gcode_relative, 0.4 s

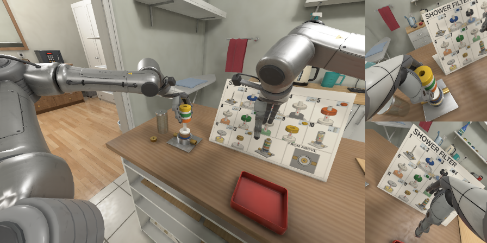R 608 87 1044, 0 0 -100, 100 0 0, 104, tips 9 -10 133, 25 112 135, 7 113 135, -11 113 131. L 579 365 1010, 0 -28 -96, -100 0 0, 40, tips 14 -21 134, 25 -77 136, 6 -77 136, -11 -46 60. Head 35 28. Camera 130 56 1282, 72 51 -47, 58 -81 0

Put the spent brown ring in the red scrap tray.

T1 G91 G1 X0.0 Y0.1 Z0.0
T2 G91 G1 X-0.3 Y-0.1 Z20.1 A0.0 B0.0 C0.0 S24.8
T2 M100 (thumb) -0.5 -0.2 -0.9
